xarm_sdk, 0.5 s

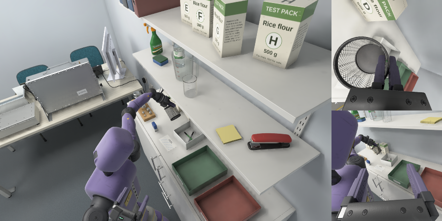R 215 -84 472, 8 99 -7, 100 -9 -4, 68. L 112 633 205, 67 22 -71, 74 -16 65, 6. Camera 471 -294 1105, -30 66 -69, 95 30 -13
right.set_servo_cartesian([215.3, -84.1, 472.3, -148.5, -85.2, 53.6])
right.set_gripper_position(850)
left.set_servo_cartesian([112.4, 632.7, 204.5, 137.6, -15.9, 91.5])
left.set_gripper_position(81)

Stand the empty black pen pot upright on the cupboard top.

right.set_servo_cartesian([215.3, -84.4, 472.3, -148.7, -85.3, 53.8])
left.set_servo_cartesian([111.9, 626.2, 190.1, 155.4, -27.9, 80.4])
left.set_gripper_position(0)
